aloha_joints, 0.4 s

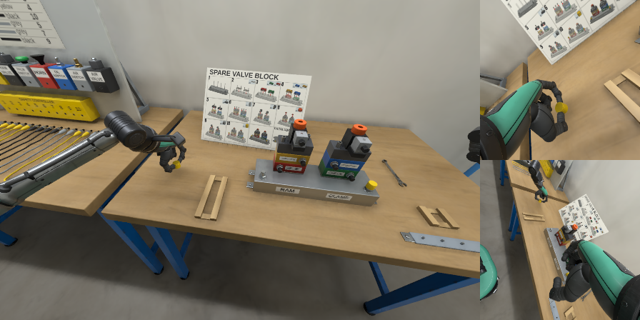R joints 90 132 -38 135 138 -77 -14, 271 -334 295, -1 1 -100, 87 50 -1, 23, tips 17 21 106, 17 73 107, 6 43 74, -10 40 66, -22 39 60. L joints 74 44 -61 99 51 -70 35, 613 146 50, -1 0 -100, -97 25 0, 7, tips 16 -32 106, 24 -62 108, 6 -45 63, -10 -42 56, -22 -42 51. Torso joints 177. Base. Camera 183 -11 429, 76 -10 -65, -11 -99 2
[1.291, 0.774, -1.064, 1.723, 0.895, -1.220, 0.602, 0.07, 0.016, -0.032, 0.106, 0.024, -0.062, 0.108, 0.006, -0.045, 0.063, -0.010, -0.042, 0.056, -0.022, -0.042, 0.051, 1.574, 2.306, -0.665, 2.351, 2.412, -1.345, -0.252, 0.24, 0.017, 0.021, 0.106, 0.017, 0.073, 0.107, 0.006, 0.043, 0.074, -0.010, 0.040, 0.066, -0.022, 0.039, 0.060, 0.177, 0.000, 0.000, 0.000]

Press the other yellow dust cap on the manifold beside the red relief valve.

[1.344, 0.536, -1.128, 1.761, 0.764, -1.388, 0.819, 0.00, 0.020, -0.045, 0.099, 0.021, -0.048, 0.099, 0.006, -0.045, 0.062, -0.010, -0.043, 0.056, -0.021, -0.041, 0.052, 1.575, 2.306, -0.666, 2.351, 2.412, -1.345, -0.253, 0.24, 0.017, 0.020, 0.106, 0.017, 0.073, 0.107, 0.006, 0.044, 0.073, -0.010, 0.040, 0.065, -0.021, 0.039, 0.060, 0.177, 0.000, 0.000, 0.000]
